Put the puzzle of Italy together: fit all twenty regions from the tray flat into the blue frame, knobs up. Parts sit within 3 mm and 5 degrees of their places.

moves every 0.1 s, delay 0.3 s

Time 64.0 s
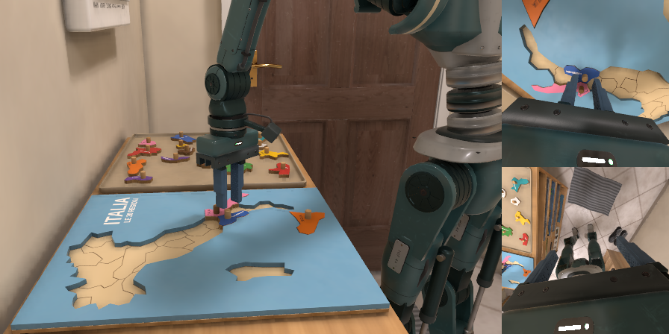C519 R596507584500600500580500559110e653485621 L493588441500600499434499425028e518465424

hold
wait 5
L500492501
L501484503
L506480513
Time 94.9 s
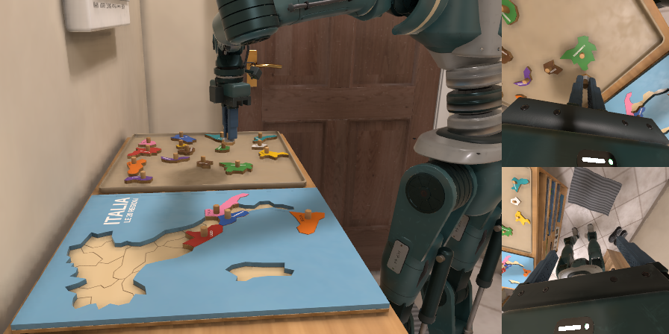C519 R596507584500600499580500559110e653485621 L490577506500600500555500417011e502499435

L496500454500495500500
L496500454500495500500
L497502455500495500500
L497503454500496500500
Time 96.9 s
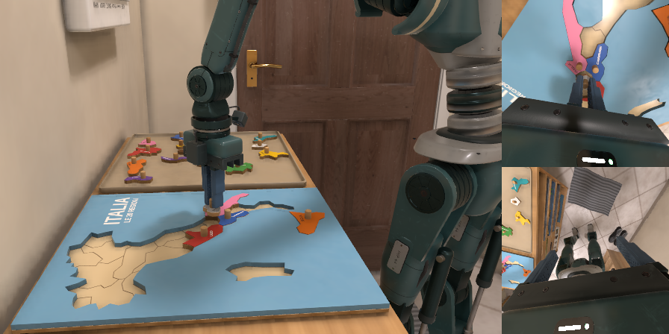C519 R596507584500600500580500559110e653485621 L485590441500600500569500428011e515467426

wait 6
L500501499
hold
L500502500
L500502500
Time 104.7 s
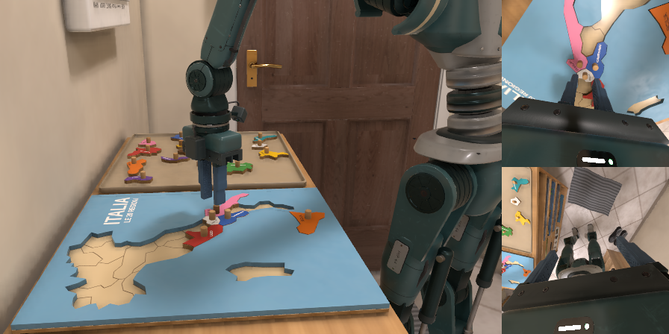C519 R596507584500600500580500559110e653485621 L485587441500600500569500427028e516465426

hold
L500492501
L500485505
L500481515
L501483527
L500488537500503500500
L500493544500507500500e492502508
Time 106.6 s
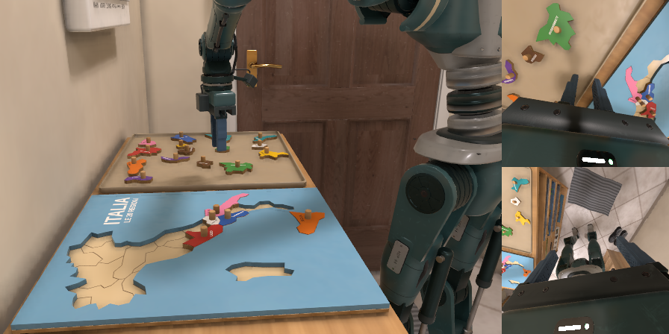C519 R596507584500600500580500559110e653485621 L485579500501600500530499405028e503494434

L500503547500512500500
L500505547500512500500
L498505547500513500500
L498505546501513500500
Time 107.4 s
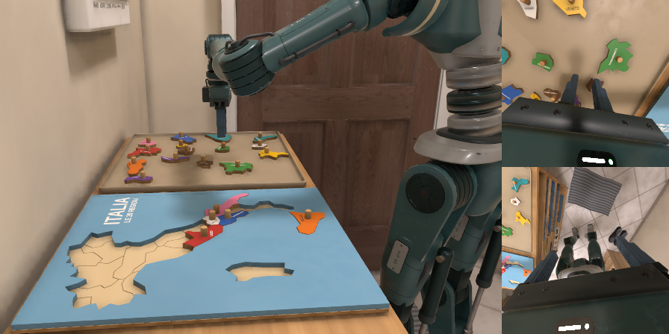C519 R596507584500600500580500559110e653485621 L483582539500600500495500400028e500532466

L499509529
L500509520
L500508510501500501500
L500506504
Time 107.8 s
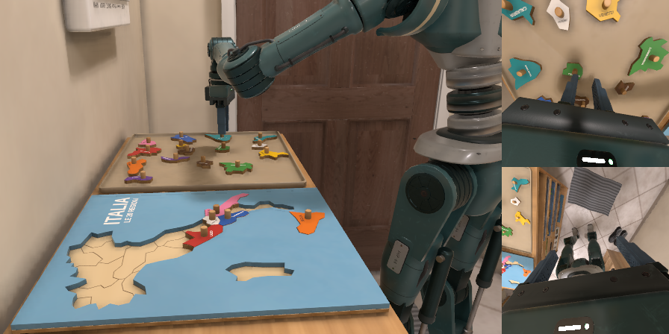C519 R596507584500600500580500559110e653485621 L483585555501600499486499401028e501535480

L500505500
L500504500
hold
L500501500
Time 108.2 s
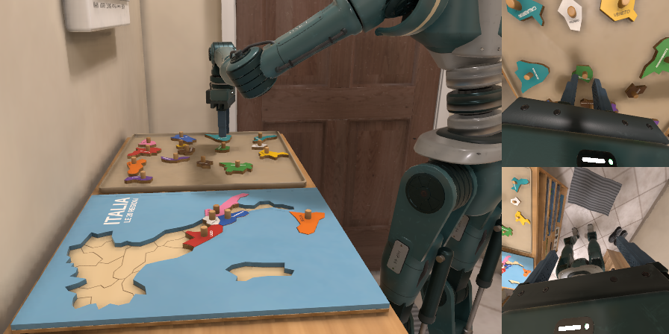C519 R596507584500600500580500559110e653485621 L483588558500600500485500401028e503536486

hold
hold
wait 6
L500501500
L500502500
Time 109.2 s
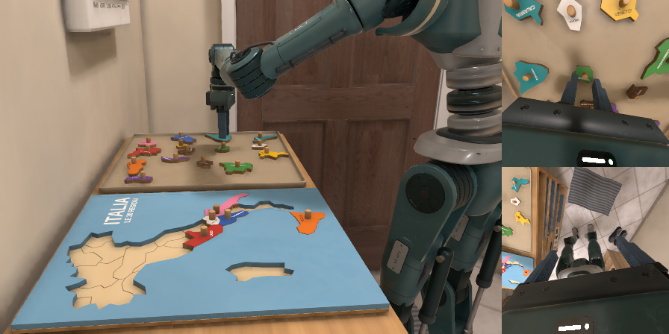C519 R596507584500600500580500559110e653485621 L483588558500600500485500401028e503536486

L500503500
L500504500
L501505500
L501505500
L500505500
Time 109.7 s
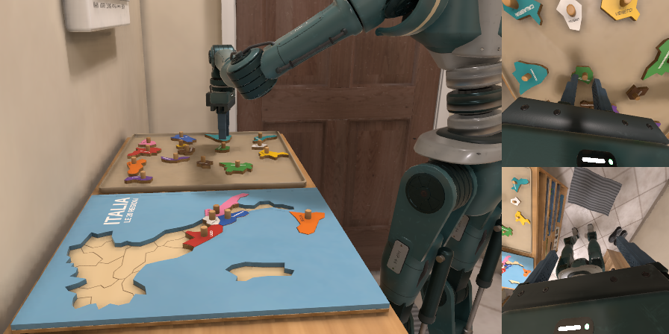C519 R596507584500600500580500559110e653485621 L483589558500600500486500401028e503536486

L500505500
L500505500
L500505500
L500506500
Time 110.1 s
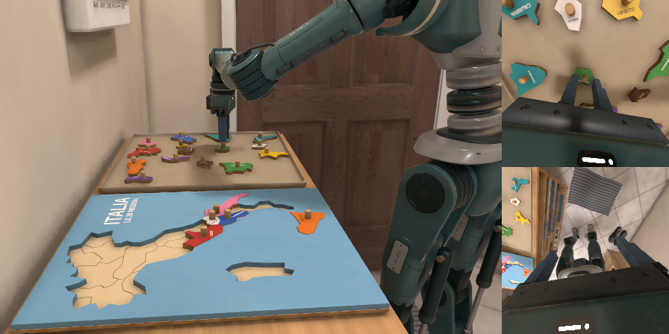C519 R596507584500600500580500559110e653485621 L483592558500600500485500401028e503537486

L501506500
L501505500
L500505501
L500504501
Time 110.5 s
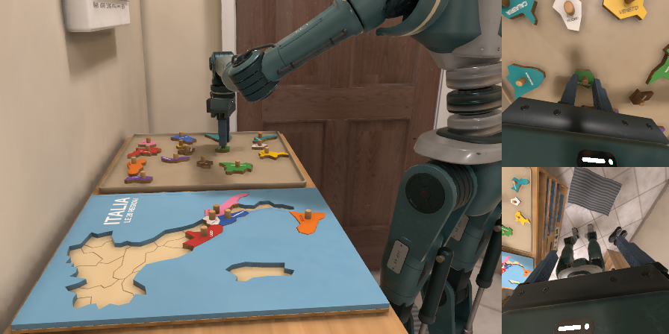C519 R596507584500600500580500559110e653485621 L483594558500600500485500401028e504538486

L500503500
hold
hold
hold
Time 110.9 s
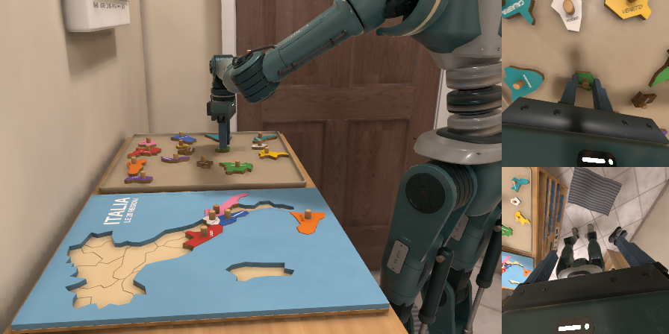C519 R596507584500600500580500559110e653485621 L483596559500600500485500401028e504538486

L500500500500500500473
hold
hold
hold
hold
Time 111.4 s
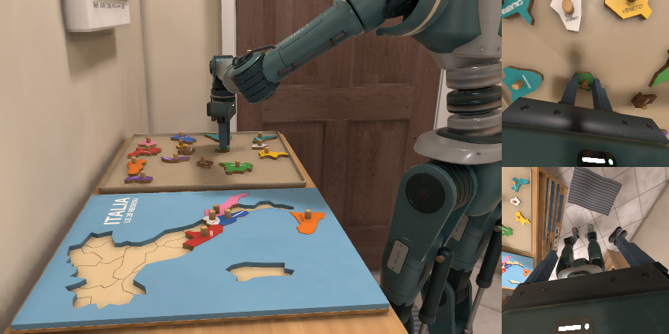C519 R596507584500600500580500559110e653485621 L483596559500600500485500401018e504538486

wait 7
L500492500
L500483498
L499473490
L498470479
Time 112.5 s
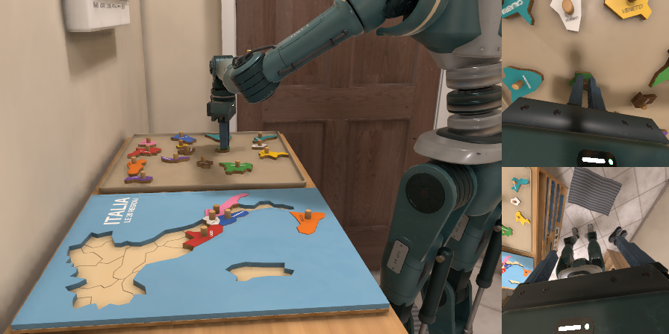C519 R596507584500600500580500559110e653485621 L483596559500600500485500401011e504538486

L498473468500501500500
L498479459500503499500
L499486454499505499500
L499490452499506499500
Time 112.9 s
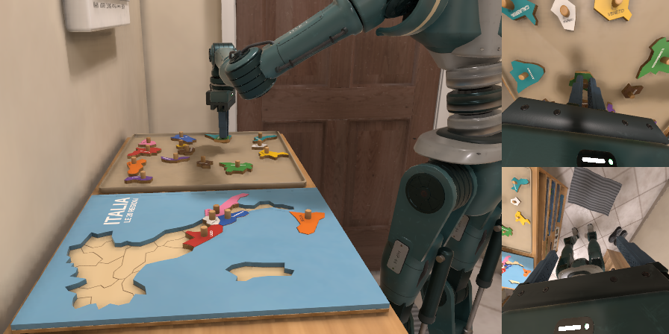C519 R596507584500600500580500559110e653485621 L483586554499600500485500401011e502535481

L499492452500506500500
L498493452500507500500
L498495452500507499500
L497497451500507499500
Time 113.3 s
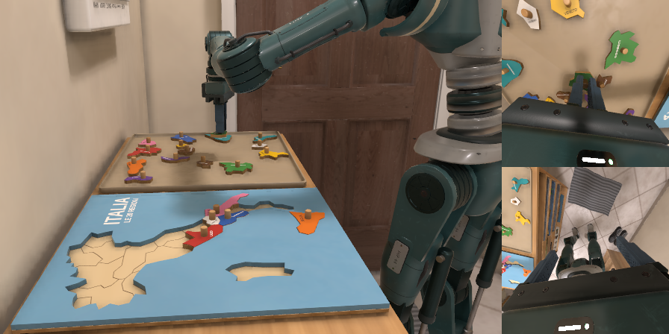C519 R596507584500600499580500559110e653485621 L482579533500600500478500402011e499526457

L498498451500507500500
L498498451499507500500
L498498451500507500500
L497499451500507499500
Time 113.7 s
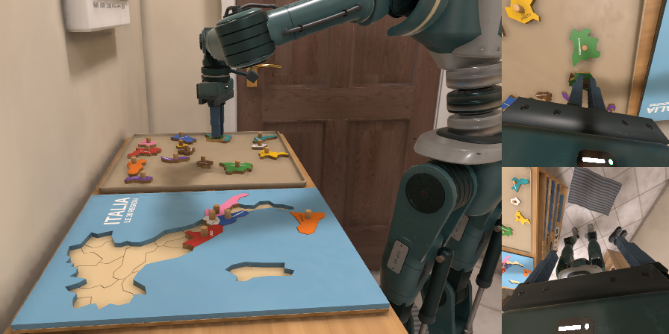C519 R596507584500600499580500559110e653485621 L482577513500600500468500405011e501508439

L497500451500507500500
L498500452500506500500
L498500451500506500500
L498501450500507500500
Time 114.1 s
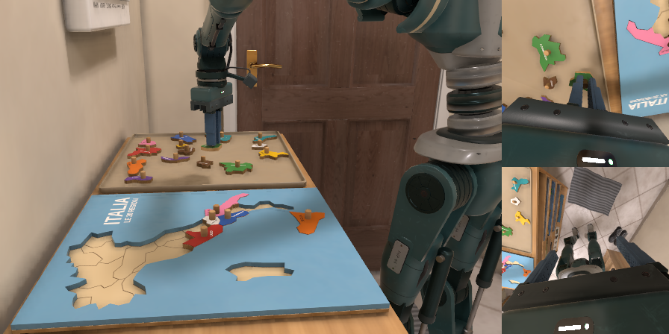C519 R596507584500600500580500559110e653485621 L481577492500600500459500409011e506480432

L498502450500507500500
L499502449499507500500
L499503451499507500500
L499505452499507500500
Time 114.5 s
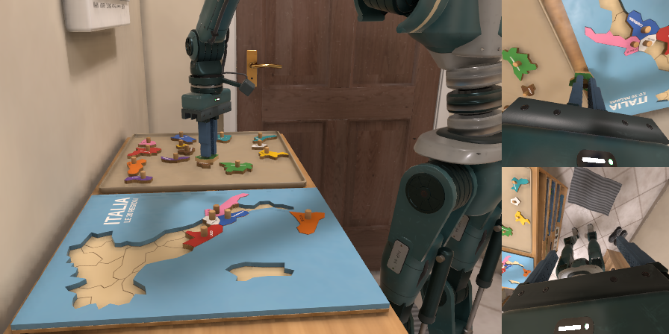C519 R596507584500600500580500559110e653485621 L480577471500600500450500413011e512465430

L499507452500506500500
L498508452500505500500
L498511455
L499513461
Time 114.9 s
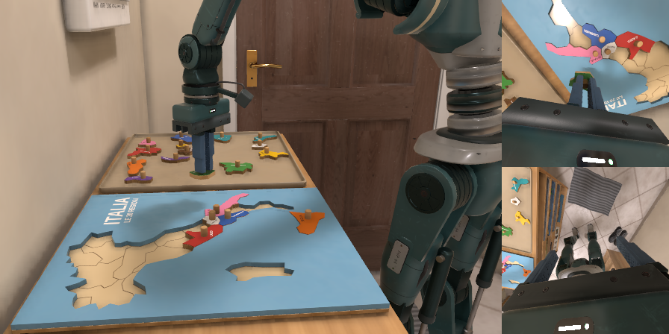C519 R596507584500600500580500559110e653485621 L480579450500600500442500419011e517462427

L500516475
L500517488
L501514497
L501509500
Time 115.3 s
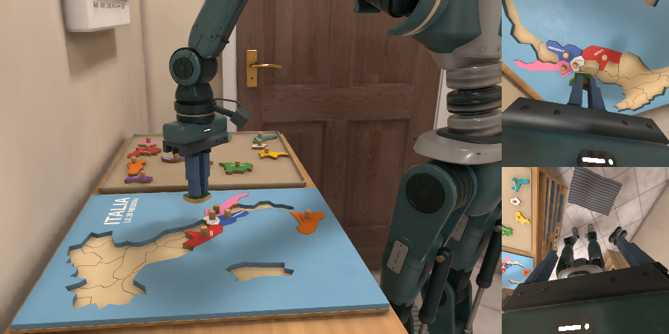C519 R596507584500600500580500559110e653485621 L480583433500600500439500420011e519466423

L500505500
L500504500
L500504501
L500504501
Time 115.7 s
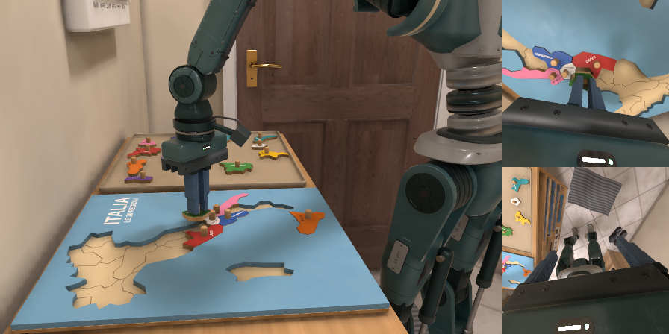C519 R596507584500600500580500559110e653485621 L480589431500600500439500421011e517469423

hold
hold
hold
hold
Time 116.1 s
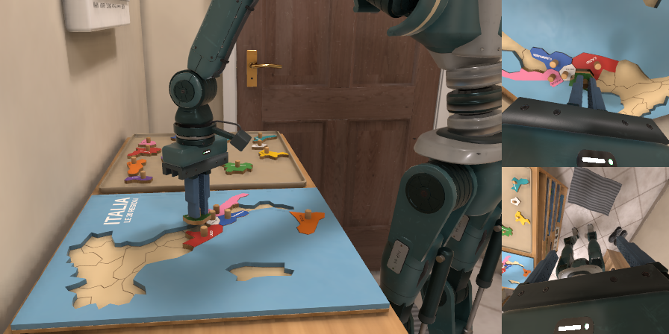C519 R596507584500600500580500559110e653485621 L480590431500600500439500421011e516470423

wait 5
L500501500
L500502499
L500503499
L500503500
L500503500
L500503500
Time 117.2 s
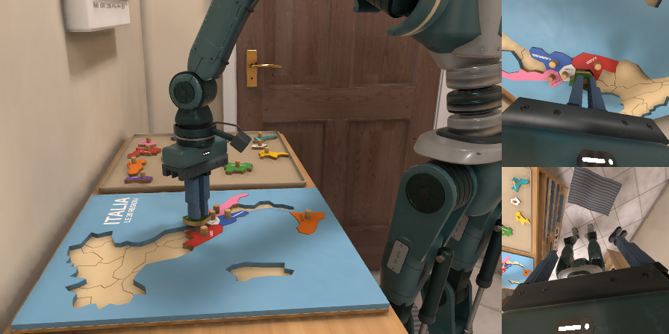C519 R596507584500600500580500559110e653485621 L480591431500600500439500421011e516471423

L500503500
hold
L500501501
hold
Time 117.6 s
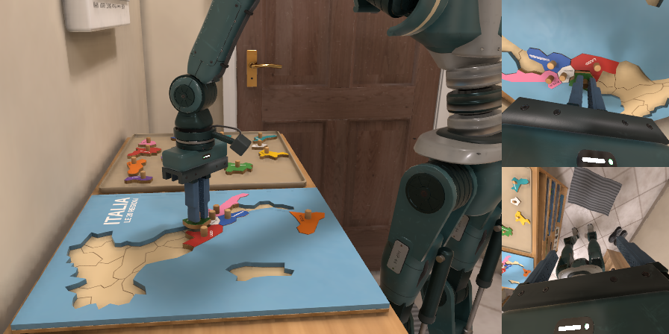C519 R596507584500600500580500559110e653485621 L480592431500600500439500421011e516472424

hold
hold
hold
hold
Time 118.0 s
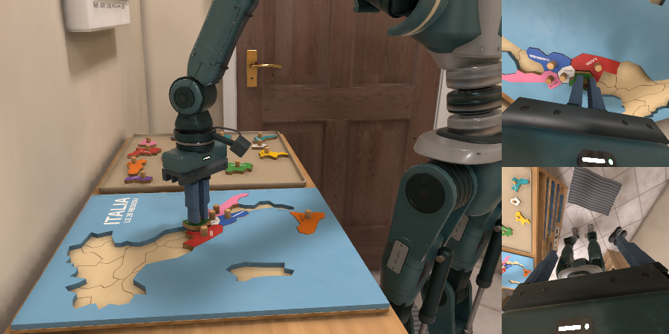C519 R596507584500600500580500559110e653485621 L480592431500600500439500421011e515472424

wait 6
L500501500
L500502500
hold
L500502500
hold
L500501500
L500501500
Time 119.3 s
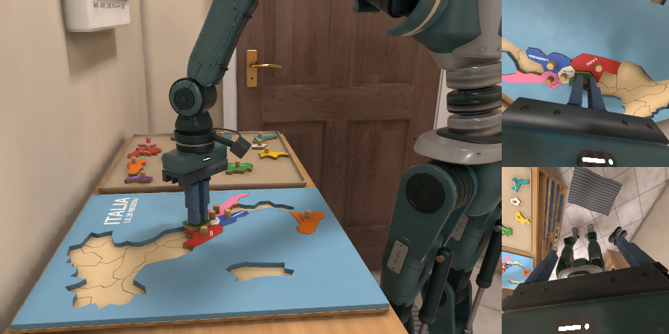C519 R596507584500600500580500559110e653485621 L480593431500600500439500421011e515472424

L500502500
L500502499
L500502499
hold
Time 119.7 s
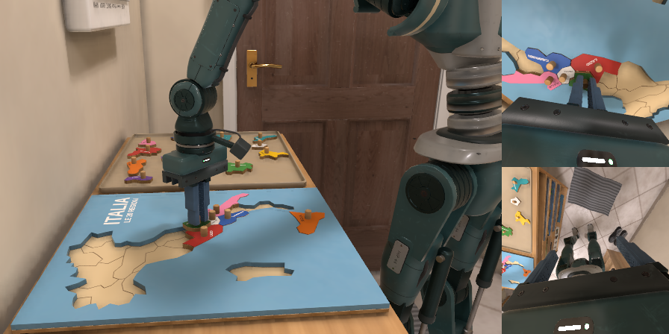C519 R596507584500600500580500559110e653485621 L480594431500600500439500421011e515473424

L500502500
hold
L500502500
hold
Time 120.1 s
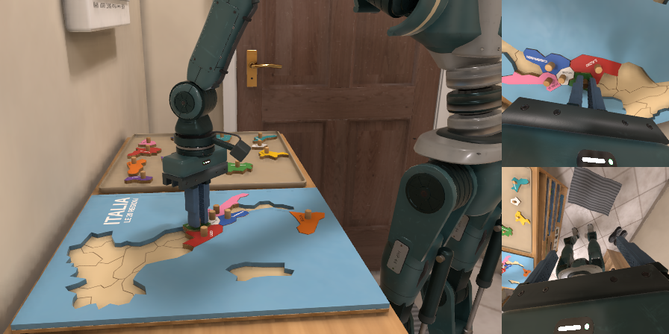C519 R596507584500600500580500559110e653485621 L480594431500600500439500421011e514473424

L500501500
L500501500
hold
L500500500
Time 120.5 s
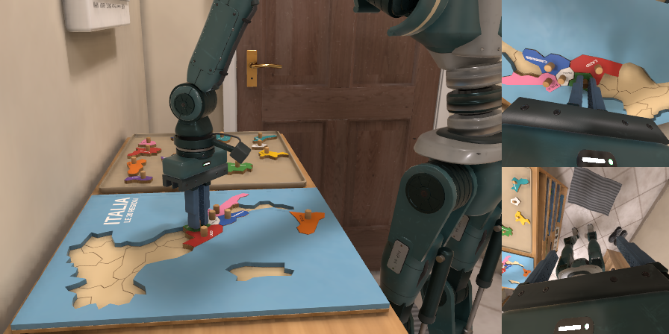C519 R596507584500600500580500559110e653485621 L480595431500600500439500421011e514474424

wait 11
L500500500500500500514
L500500500500500500508
hold
hold
hold
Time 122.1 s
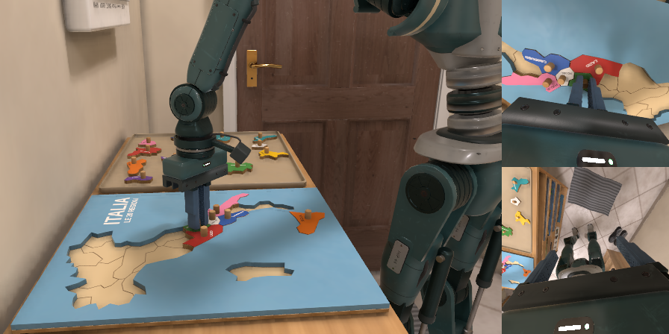C519 R596507584500600500580500559110e653485621 L480595431500600500439500421020e514474424

hold
L500499500
L500497500
L500493500
L499489500
L499487500500501500504
L500487500
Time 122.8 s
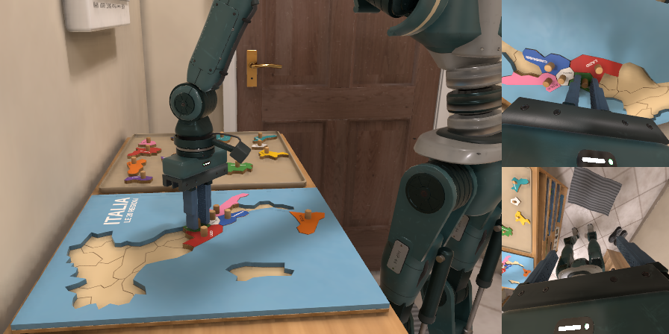C519 R596507584500600500580500559110e653485621 L480594431500600500439500421019e515473424

L501489500500500500505
L500491500
L501495500
hold
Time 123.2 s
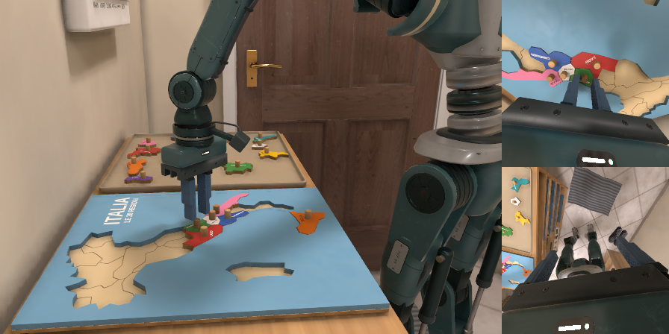C519 R596507584500600500580500559110e653485621 L480589431499600500439499421027e517469423

L500499500
hold
hold
hold
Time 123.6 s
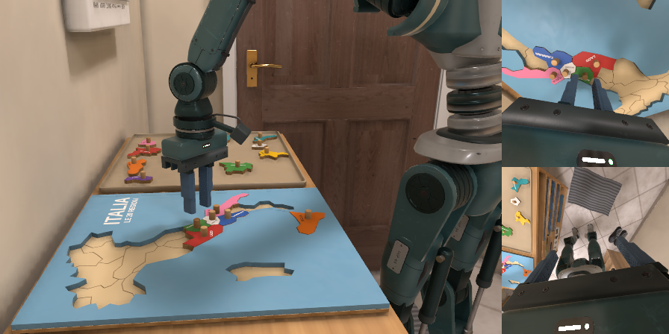C519 R596507584500600500580500559110e653485621 L480587431499600500439499421028e518468423

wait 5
L500492501
L498484503
L493480511500502500500
L489482520500505500500
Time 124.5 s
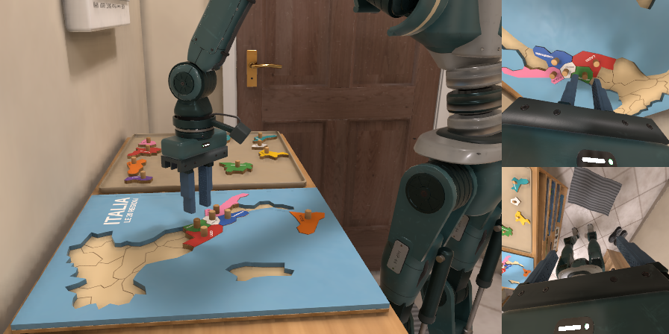C519 R596507584500600500580500559110e653485621 L480586431500600500439499421028e518467423

L484488526500510500500
L482494528500514500500
L482499530500517499500
L482500531500518500500
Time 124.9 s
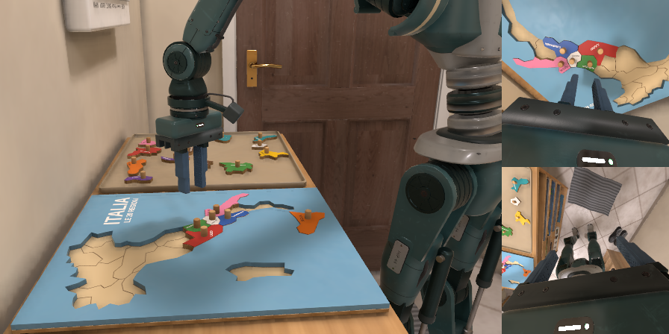C519 R596507584500600500580500559110e653485621 L475579438499600500433499426028e519464424

L482501532501518500500
L483501532501517500500
L483501530500517500500
L482502530500518500500
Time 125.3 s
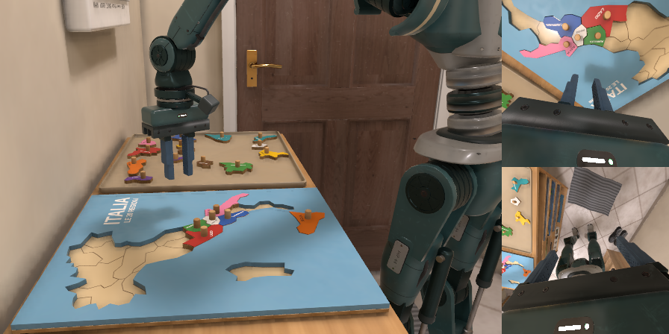C519 R596507584500600500580500559110e653485621 L468578451500600500416500445028e514470426

L482503530500518500500
L482503531500517500500
L482504531500517501500
L482504531500517501500
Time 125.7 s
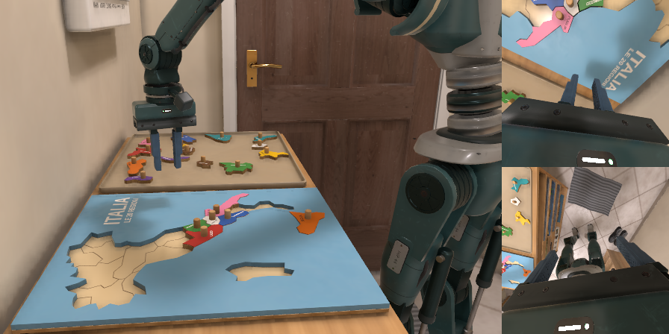C519 R596507584500600500580500559110e653485621 L460579464500600500405500468028e508479428

L482504530500518500500
L482505530500517500500
L482505530500517500500
L482505530500517501500
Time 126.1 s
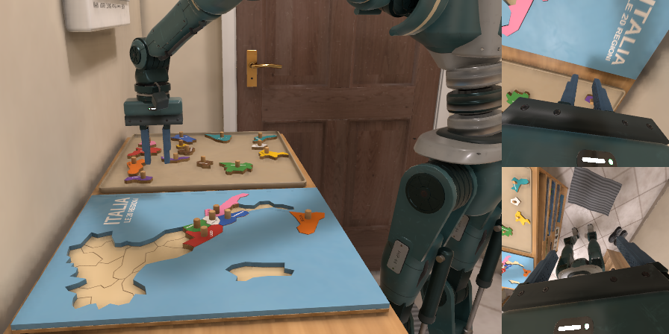C519 R596507584500600500580500559110e653485621 L452581477500600500400500493028e503493433

L483506529500515501500
L484507526500512500500
L488509521500507500500
L492510515e496511518
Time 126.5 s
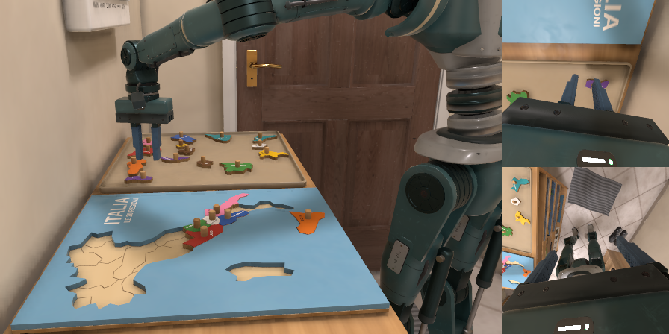C519 R596507584500600500580500559110e653485621 L445583489500600500402500517028e500509442

L496509507
L498506503
L499505500
L500504499
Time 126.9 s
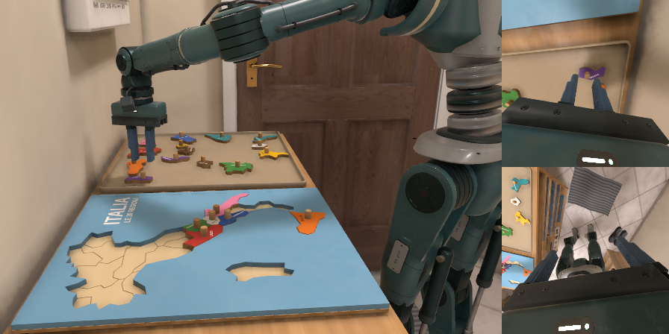C519 R596507584500600500580500559110e653485621 L441587496500600500403500524028e498515450

hold
hold
hold
hold
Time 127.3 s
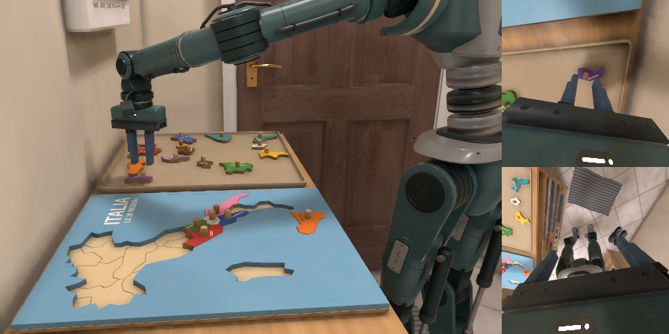C519 R596507584500600500580500559110e653485621 L441588496500600500403500523028e498516450

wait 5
L499502500
L499503500
L500504501
L500505500
L499506500
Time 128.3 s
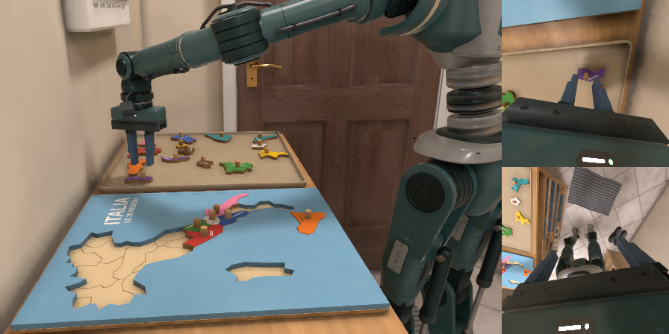C519 R596507584500600500580500559110e653485621 L441589496500600500403500523028e498516451

L499506499
L499506500
L499506500
L499506501
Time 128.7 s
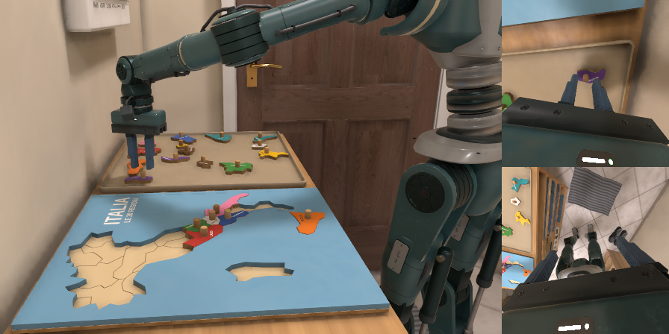C519 R596507584500600500580500559110e653485621 L440591496500600500403500523028e498517452

L500506501
L500506500
L500506500
L500505500
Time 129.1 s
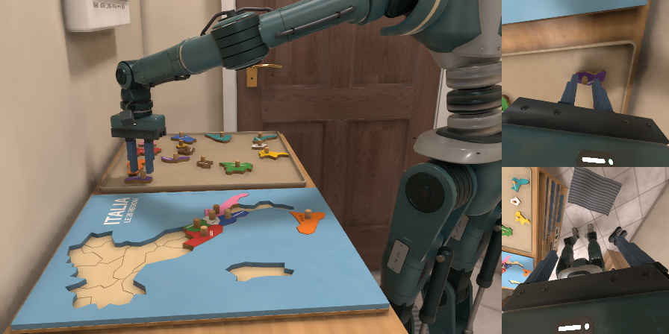C519 R596507584500600500580500559110e653485621 L440594496500600500403500523028e498518453

L500505500
L500504500
hold
hold
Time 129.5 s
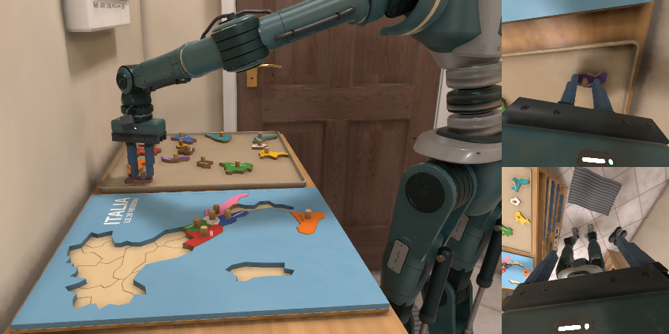C519 R596507584500600500580500559110e653485621 L440596496500600500403500523028e498519453

hold
L500500500500500500473
hold
hold
hold
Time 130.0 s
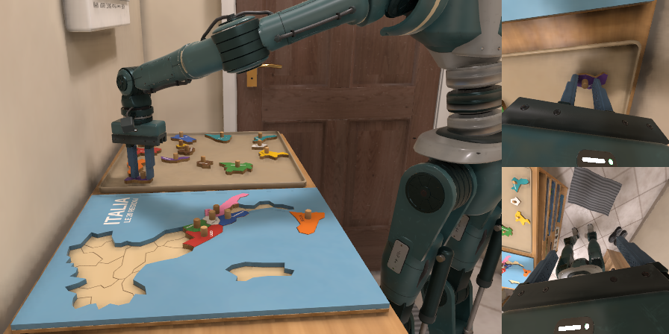C519 R596507584500600500580500559110e653485621 L440596496500600500403500523027e498520454

hold
hold
hold
hold
